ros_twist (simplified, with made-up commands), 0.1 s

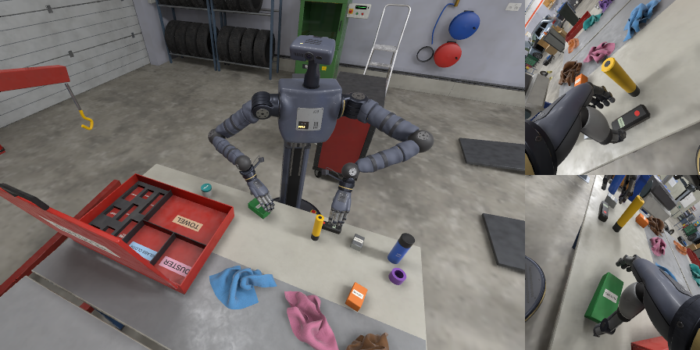R 348 -230 61, 0 0 -100, 70 71 0, 96, tips 15 -23 116, 21 117 116, 4 120 116, -12 120 113, -28 117 92. L 475 93 95, 0 0 -100, -91 41 0, 61, tips 15 -9 125, 21 -85 125, 4 -85 125, -12 -86 122, -27 -87 110. Base. Camera 1170 -247 982, -74 2 -67, 2 100 1

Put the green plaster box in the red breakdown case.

right_twist: {linear: {x: -0.002, y: 0.005, z: -0.010}, angular: {x: 0.00, y: 0.00, z: 0.00}}
right_gripper: {position: 0.096}
right_thumb: {thumb_x: -0.001, thumb_y: 0.066, thumb_z: 0.032}
right_index: {index_x: 0.000, index_y: -0.038, index_z: 0.018}
right_middle: {middle_x: 0.000, middle_y: -0.020, middle_z: 0.002}
right_ring: {ring_x: 0.000, ring_y: 0.000, ring_z: 0.000}
right_little: {little_x: 0.000, little_y: 0.000, little_z: 0.000}
left_twist: {linear: {x: 0.001, y: -0.005, z: -0.092}, angular: {x: 0.00, y: 0.00, z: 0.00}}
left_gripper: {position: 0.062}
left_thumb: {thumb_x: 0.000, thumb_y: 0.000, thumb_z: 0.000}
left_index: {index_x: 0.000, index_y: 0.000, index_z: 0.000}
left_middle: {middle_x: 0.000, middle_y: 0.000, middle_z: 0.000}
left_ring: {ring_x: 0.000, ring_y: 0.000, ring_z: 0.000}
left_little: {little_x: 0.000, little_y: 0.000, little_z: 0.000}
cmd_vel: {linear: {x: 0.000, y: 0.000}, angular: {z: 0.00}}
